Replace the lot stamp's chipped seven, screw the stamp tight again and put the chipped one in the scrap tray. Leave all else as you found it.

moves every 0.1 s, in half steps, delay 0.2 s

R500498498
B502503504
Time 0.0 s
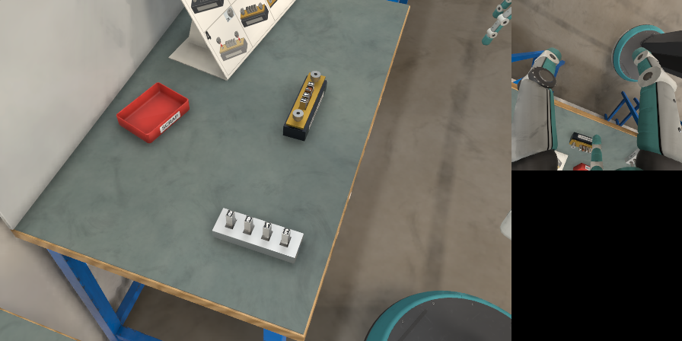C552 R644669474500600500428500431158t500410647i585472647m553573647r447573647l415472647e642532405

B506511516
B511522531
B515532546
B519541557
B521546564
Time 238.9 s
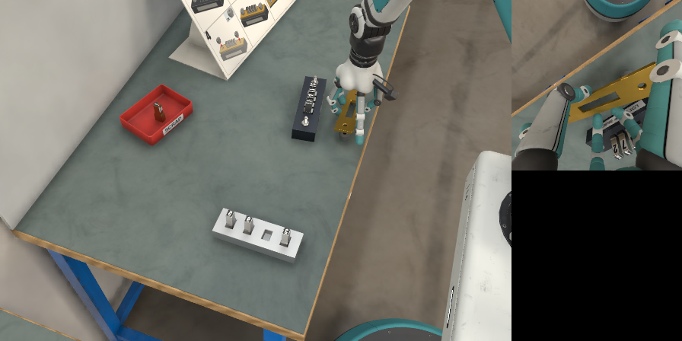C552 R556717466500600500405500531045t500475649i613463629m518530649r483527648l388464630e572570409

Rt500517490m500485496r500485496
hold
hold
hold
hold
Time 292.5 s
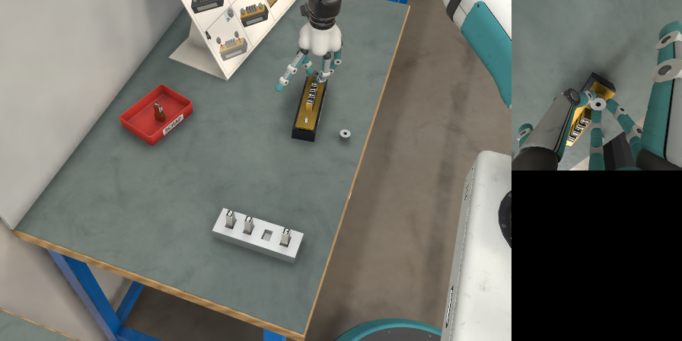C552 R535711491500600500582500443022t500484648i612464630m515515650r488515649l387463629e564588413

R502492496500394500500t500500499m502502500r499502500
R502492498500394500500t500498499m503503500r498503500
R502494498500396500500t500494498m502504499r497504499
R502496498500396500500t500493498m500504498
R500498498500394502500t500496499m498502498r499502498
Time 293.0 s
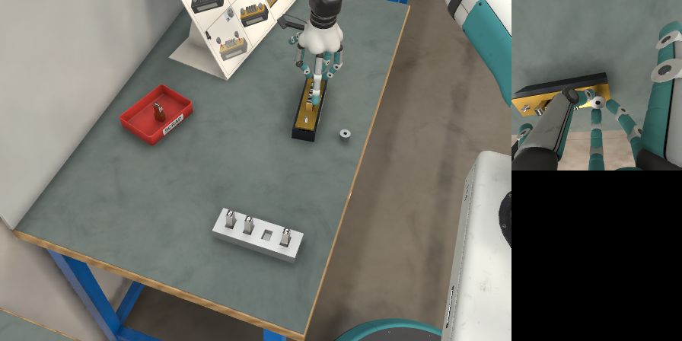C552 R536710491500600500595500530027t500481648i612464630m517517649r487517649l387463629e564587413

R500498498500396502500m497500499r500500499
R502498498500396500500t500501500m498499499r501500499
R500496500500396500500
R500496498500396500500
R500498498500396500500m499500500
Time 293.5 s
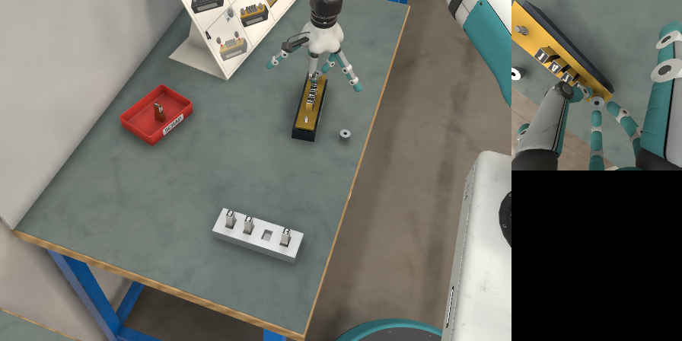C552 R536710491500600500526500596033t500476647i612464630m515520647r485520647l387463629e565587413

R500498498500396500500
R500498498500396500500r500499500
R502496498502394500500
R502496498502394500500
R500496498500396500500
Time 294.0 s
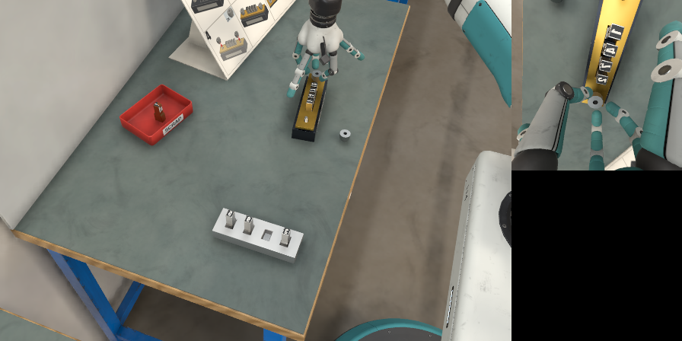C552 R535710491500600500433500575032t500476647i612464630m514519647r486520647l387463629e564588413

R500498498500396500500
R502498498500396500500
R502498498500396500500
R502500498500396500500
R502502496500396500500
